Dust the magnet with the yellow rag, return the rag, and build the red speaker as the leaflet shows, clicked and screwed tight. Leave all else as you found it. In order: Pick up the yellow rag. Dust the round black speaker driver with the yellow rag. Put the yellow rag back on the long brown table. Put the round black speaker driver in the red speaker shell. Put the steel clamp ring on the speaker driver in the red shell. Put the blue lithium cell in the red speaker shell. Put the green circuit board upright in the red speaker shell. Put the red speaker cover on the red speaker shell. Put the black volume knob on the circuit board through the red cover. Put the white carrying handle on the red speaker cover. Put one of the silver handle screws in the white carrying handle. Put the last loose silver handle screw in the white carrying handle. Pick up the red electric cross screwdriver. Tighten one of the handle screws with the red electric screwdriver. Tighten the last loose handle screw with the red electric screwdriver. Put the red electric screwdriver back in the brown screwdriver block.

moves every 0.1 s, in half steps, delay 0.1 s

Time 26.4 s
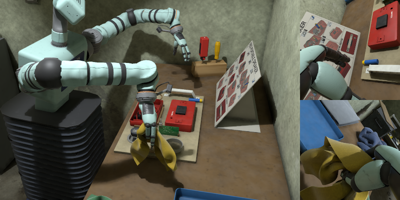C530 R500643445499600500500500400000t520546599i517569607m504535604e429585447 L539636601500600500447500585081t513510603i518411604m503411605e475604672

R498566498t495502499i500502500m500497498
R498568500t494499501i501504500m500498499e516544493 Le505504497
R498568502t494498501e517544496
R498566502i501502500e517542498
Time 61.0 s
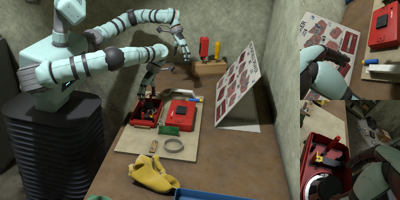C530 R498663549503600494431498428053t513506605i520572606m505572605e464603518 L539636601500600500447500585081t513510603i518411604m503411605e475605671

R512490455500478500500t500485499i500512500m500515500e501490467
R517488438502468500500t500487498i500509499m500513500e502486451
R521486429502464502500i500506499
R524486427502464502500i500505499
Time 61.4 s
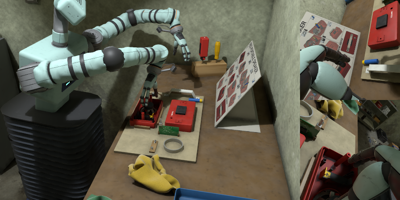C530 R501661538504600496446498416080t513491604i520585605m505588606e464600510 L539636601500600500447500585081t513510603i518411604m503411605e475605671

R523486429502462500500
R521488429500462500500
R522490427500462502500
R524494425500464502500
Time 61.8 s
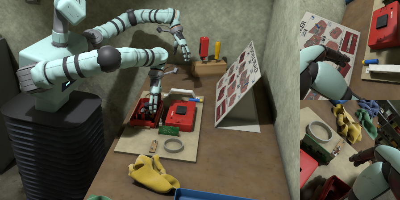C530 R507659522503600498473499404080t513489603i520588605m505590605e463595498 L539636601500600500447500585081t513510603i518411604m503411605e475605672

R524496425500464502500
R524496427500464502500e484500441
R524496427500462500500e484506439
R524498427500462500500
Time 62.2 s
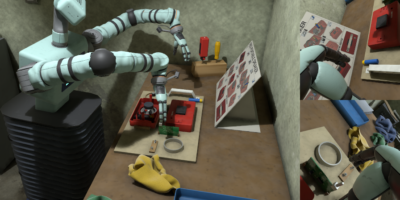C530 R513659506502600499501499400080t513489603i520588605m505590605e460593485 L539636601500600500447500585081t513510603i518411604m503411605e475605672

R524496425500464502500
R524494425502464502500
R521500431502464500500
R516512446500466500500
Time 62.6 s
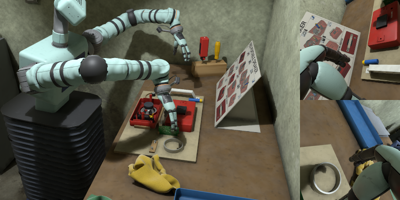C530 R519659490500600500530500405080t513489603i520588605m505590605e454593472 L539636601500600500447500585081t513510603i518411604m503411605e475605672

R510522463500470500500
R504526480500476500500
R499522494500484500500
R498510500
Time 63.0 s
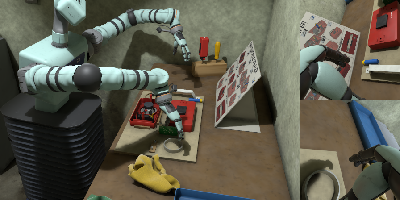C530 R522664483500600500549500413080t513489603i520588605m505590605e451596464 L539636601500600500447500585081t513510603i518411604m503411605e475605672

hold
hold
R498520502
R500544502
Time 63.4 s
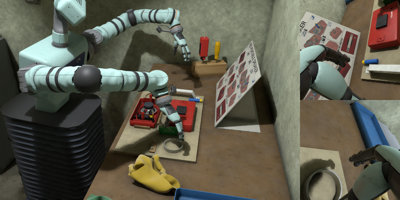C530 R522666483500600500550500414080t513489603i520588605m505590605e451597463 L539636601500600500447500585081t513510603i518411604m503411605e475605672

R500548500
R500542500500500498500
R498534502
R496526499
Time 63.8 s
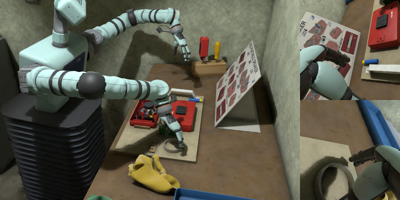C530 R522676483500600500550500414080t513489603i520588605m505590605e453603464 L539636601500600500447500585081t513510603i518411604m503411605e475605672

R496514499
hold
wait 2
Rt500510502i500495501m500495500
Ri500495501
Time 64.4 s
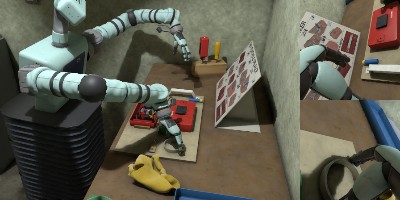C530 R522680483500600500550500414080t513489603i520588605m505590605e454606464 L539636601500600500447500585081t513510603i518411604m503411605e475605672

Rt500508501i500496500m500496500
Rt500499500i500504499m500495500
Rt500499500
Rm500495500
